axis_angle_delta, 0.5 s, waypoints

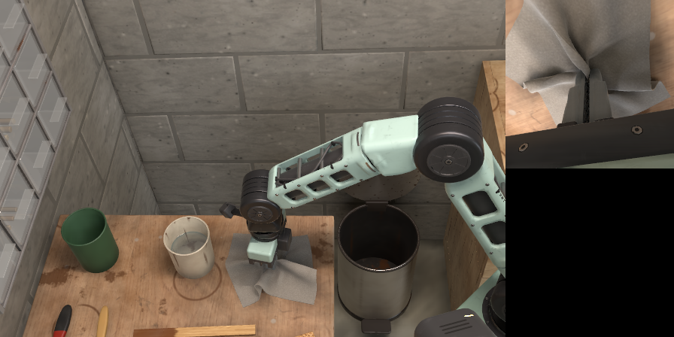R 618 166 901, 0 0 -100, 55 -83 0, 3. Camera 30 560 2069, 53 -35 -77, -65 -76 -10

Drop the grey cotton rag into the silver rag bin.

position: 0.7 -2.9 15.0; gripper: 0.0
